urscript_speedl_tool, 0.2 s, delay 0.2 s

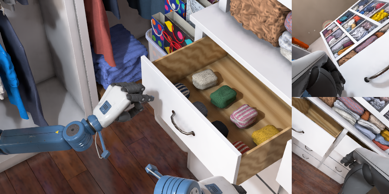R 133 1174 642, 0 100 0, 84 0 55, 136, tips 21 -15 175, 30 148 177, 6 149 178, -18 150 173, -40 147 146. L -26 1250 1132, 79 33 52, -28 94 -18, 0, tips 30 -63 114, 24 -68 177, 8 -62 106, -15 -57 94, -32 -55 85. Camera 2156, -2 74 67, 100 3 0

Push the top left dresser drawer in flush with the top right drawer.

speedl(in_tool([0.000, 0.000, 0.000, 0.00, 0.00, 0.00]), a=5) # right
rq_move(0) # right
set_thumb([0.000, 0.000, 0.000]) # right
set_index([0.000, 0.000, 0.000]) # right
set_middle([0.000, 0.000, 0.000]) # right
set_ring([0.000, 0.000, 0.000]) # right
set_little([0.000, 0.000, 0.000]) # right
speedl(in_tool([0.009, 0.005, 0.001, 0.04, 0.00, 0.00]), a=5) # left
rq_move(255) # left
set_thumb([0.000, 0.000, 0.000]) # left
set_index([0.000, 0.000, 0.000]) # left
set_middle([0.000, 0.000, 0.000]) # left
set_ring([0.000, 0.000, 0.000]) # left
set_little([0.000, 0.000, 0.000]) # left
